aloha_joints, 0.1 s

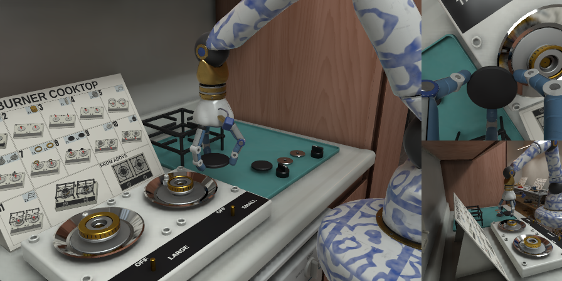R joints -26 24 -19 105 9 53 -27, 494 81 104, 0 -1 -100, 86 50 0, 70, tips 0 -42 147, 38 22 147, -37 22 147. Torso joints 582. Base. Camera -45 715 472, 61 -71 -36, -76 -65 -2
[-0.461, 0.413, -0.338, 1.836, 0.156, 0.919, -0.471, 0.49, 0.000, -0.042, 0.147, 0.038, 0.022, 0.147, -0.037, 0.022, 0.147, 0.582, 0.000, 0.000, 0.000]

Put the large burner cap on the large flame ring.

[-0.573, 0.452, -0.344, 1.769, 0.177, 0.949, -0.369, 0.39, 0.000, -0.036, 0.146, 0.029, 0.018, 0.145, -0.029, 0.017, 0.145, 0.582, 0.000, 0.000, 0.000]
